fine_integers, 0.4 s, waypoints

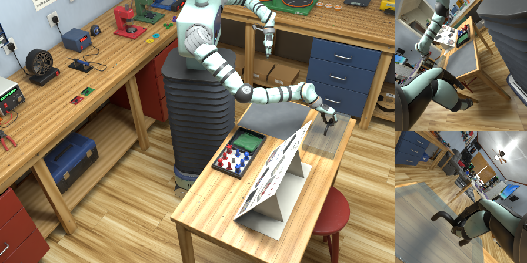R 656 -290 83, 20 -6 -98, 93 -30 21, 8, tips 13 28 104, 17 48 106, 3 49 105. L 325 160 143, 0 0 -100, -24 97 0, 16, tips 13 -19 105, 12 -59 105, 5 -36 62. Base. Camera 407 -1690 1320, -20 70 -69, 98 21 -6
65567,-29035,8289,23979,17457,1878,835,1295,2778,10426,1749,4824,10596,320,4923,10510,32497,15975,14258,-3796,31181,-20,1559,1276,-1949,10467,1248,-5894,10538,548,-3642,6204,0,0,0

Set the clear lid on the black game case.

62423,-28700,12289,23978,17461,1874,0,1396,3866,10121,1692,3928,10229,326,4580,10359,32492,15895,14280,-3617,31203,54,1548,1294,-1957,10469,1240,-5862,10537,544,-3617,6247,0,-7,-1
